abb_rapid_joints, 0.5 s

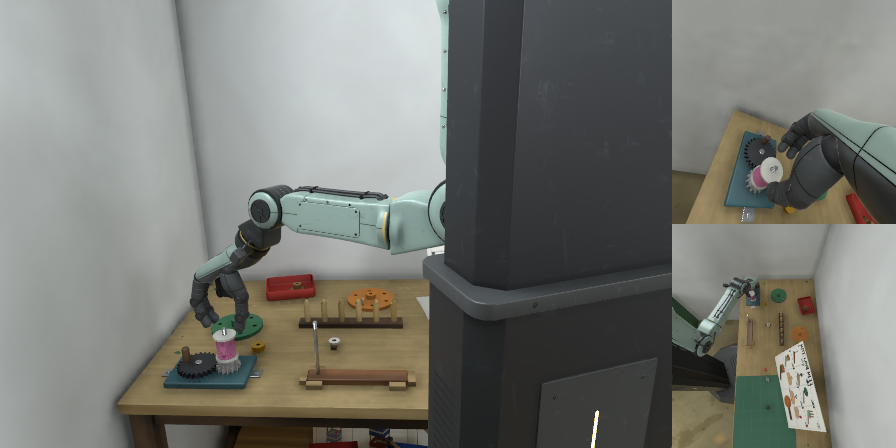R joints -44 -7 98 4 -54 -6, 382 334 879, 0 0 -100, 66 75 0, 50, tips 20 21 149, 30 91 150, 8 90 150, -13 49 79. Torso joints 835. Base. Camera -502 328 1321, 93 -24 -29, -26 -96 -5
MoveAbsJ [-44.0,-7.2,98.0,3.8,-53.7,-6.1], vmax, fine, tool0;
g_MoveTo 50.1;
Set_thumb [19.7,21.3,148.8];
Set_index [30.3,90.6,149.6];
Set_middle [8.2,90.3,149.5];
Set_ring [-13.3,48.7,79.3];
Set_torso [834.5];
Set_base [0.0,0.0,0.0];

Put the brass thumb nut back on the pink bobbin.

MoveAbsJ [-28.1,-2.2,96.5,26.8,-68.0,-48.2], vmax, fine, tool0;
g_MoveTo 49.7;
Set_thumb [19.7,21.2,148.8];
Set_index [30.3,90.8,149.6];
Set_middle [8.2,90.4,149.5];
Set_ring [-13.3,48.6,79.8];
Set_base [-0.1,0.0,0.0];
